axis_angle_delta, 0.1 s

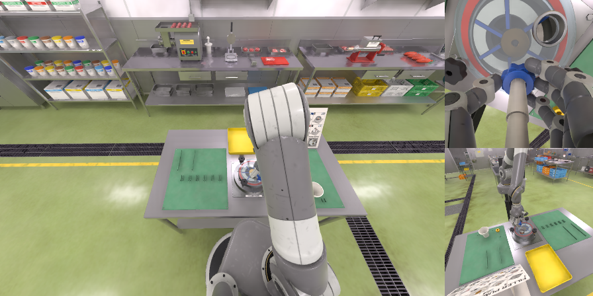R 464 148 126, 0 0 -100, 78 -62 0, 47, tips 0 -37 175, 30 17 178, 0 34 178, -30 18 178. Base. Camera 8 187 911, 55 25 -80, 41 -91 0

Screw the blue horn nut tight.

position: -0.1 0.0 0.0; rotation: 0.00 0.00 -1.00 22.6; gripper: 3.2; thumb: 0.0 1.1 -0.2; index: 0.0 -0.4 -0.2; middle: 0.0 -0.6 -0.1; ring: 0.0 -0.6 -0.2
base: 0.0 0.0 0.0
